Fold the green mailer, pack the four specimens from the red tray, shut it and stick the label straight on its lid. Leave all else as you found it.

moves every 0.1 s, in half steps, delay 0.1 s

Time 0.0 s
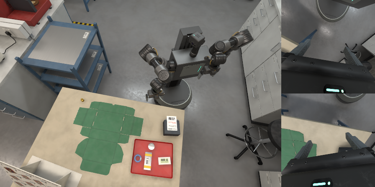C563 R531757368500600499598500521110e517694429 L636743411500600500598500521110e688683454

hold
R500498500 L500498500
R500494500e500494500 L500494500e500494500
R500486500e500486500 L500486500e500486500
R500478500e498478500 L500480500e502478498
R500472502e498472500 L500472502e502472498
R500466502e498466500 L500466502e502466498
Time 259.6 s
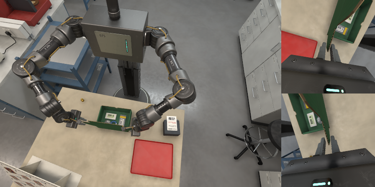C563 R407745317532595505485511402018e354654362 L489745306470595511503490599016e556650328

hold
R500500500500500500497 L500500500500500500497
hold
R500500502500500500497 L500500500500500500497
hold
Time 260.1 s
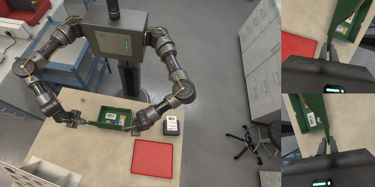C563 R407745317532595506485511402012e354654362 L489745306470595511503490599009e556650328

R500500500500500500497 L500500500500500500497
hold
R500498500500500500497
L500500500500500500500
hold
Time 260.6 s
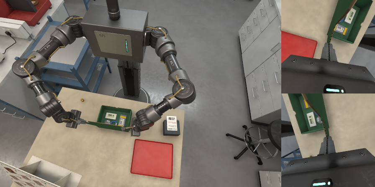C563 R406745317532595505485511402002e354654362 L489745306470595511503489599002e556650328

R500498500500500500507 L500500500500500500507
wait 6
R500496502
hold
hold
hold
R501496506498512502500 L501500506498488498500
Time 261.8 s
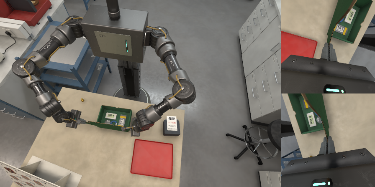C563 R406745317532595505485511402002e354654362 L489745306470595511503489599002e556650328

R503496512498526504500 L499500512498476496500
R504496518498532504500 L500500514497470494500
R506496517498534504500 L498500516497470494500
R506496517501534506500 L498500514497470494500
R506496515501532506500 L498500514500470496500
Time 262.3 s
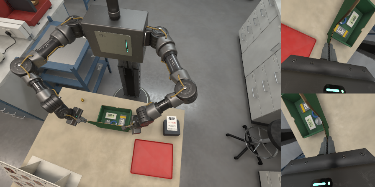C563 R407745320529596498465509407002e350655365 L489745308471596504485491599002e559650329

R508496515500532504500 L496500515500470496500
R510496515498534504500 L496500517497470494500
R510496515498534504500 L494500517497470494500
R510498515501534506500 L494500517500470496500
R510498513501534506500 L494500517500470496500
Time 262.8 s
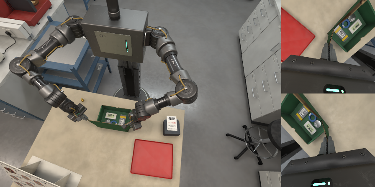C563 R409744324523597489438506422002e348657366 L488744312475597494458494590002e559651329

R512498513501532506500 L494500515497472494500
R512498513499532506500 L494502515497472494500
R514498514498534504500 L494502517499470494500e473496491
R514500514500534504500 L492504517500470496500e471496493
R514500513500532504500 L492504517500470496500
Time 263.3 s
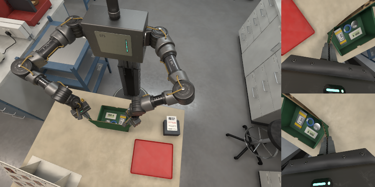C563 R412744327515597483417503444002e351657364 L486744316481597487436497576002e554651327

R516500512500532504500 L492504515500470496500
R515500510500534504500 L492504515500472496500
R517500510500534504500 L492504515500472496500
R515500510500532502500e530494482 L492504517500470498500
R515502510500532502500e532482480 L490506517500468498500
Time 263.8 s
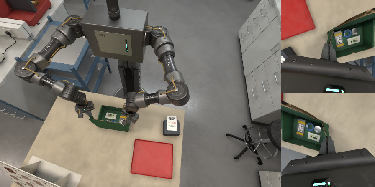C563 R415745330507598480405500467002e356658361 L484745318487597482420500559002e548651326

R515502510498532502500e536478480 L490506517500466498500
R515502510498534502500e536484480 L490506515500466498500
R515502510498534500500e536480482 L490508515500468500500
R515502508498532500500 L490510515500470500500
R515502504498530498500e533486486 L489510511498470502500
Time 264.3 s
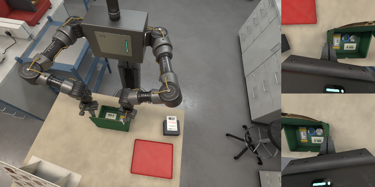C563 R419745332500597477400499495002e364654357 L481745322493597477406501534002e539652325

R513504507498530498500e529494489 L489512513498470502500e461496496
R513504507498528498500e531490488 L491512511498472502500e460486499
R511504505496524498500e529486489 L493510511498476502500e464488500
R509506507494518499500e523488491 L495512513496482502500e476502501
R505504505496510498500e512496497 L499510510498490502500
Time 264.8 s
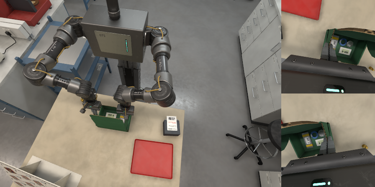C563 R423746334495596474402501520002e372651353 L478746325496596473401499511002e530650324

Re502498498
hold
hold
R501504506498504500500 L501508508498496500500
R504508514492508499500 L502512516494492503500
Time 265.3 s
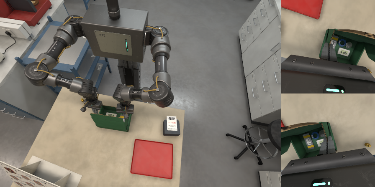C563 R423747335495596472403502523002e374650353 L478747326496596471400498506002e529651324

R504512518490508499500 L502516520492492503500e476510501
R504514518490506499500 L503518522490494503500e470504502
R504516516490504499500 L502520520490498503500e466502500
R502518516488502499500 L504520518490500503500e466504504
R500520516488500501500e525514493 L504522518490500503500
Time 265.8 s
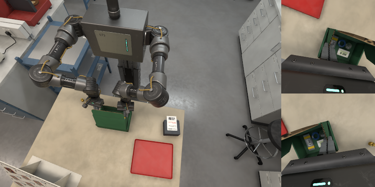C563 R424749338494593464404504528003e378654352 L478749330495592462400496502003e522652325

R500518516490500501500e529504491 L504522514490500503500
R500520516492498501500e529504493 L506522513492502503500
R498522516492498501500e530510495 L506522513492504501500
R498520514492498501500e528514495 L505522511492502501500e469520508
R497520512492498501500 L503522510492502501500e463516508
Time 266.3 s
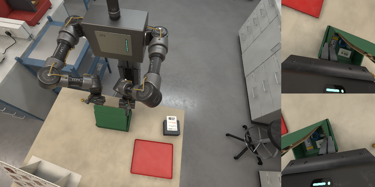C563 R425753343493589454403506525003e386656350 L479754334492588454400494505003e513656326

R499520512494500501500 L505522509494502501500e465512510
R499518510496500500500 L505520507494502501500e465510510
R499514506498500500500 L504514504e481506506
Le496504500
hold
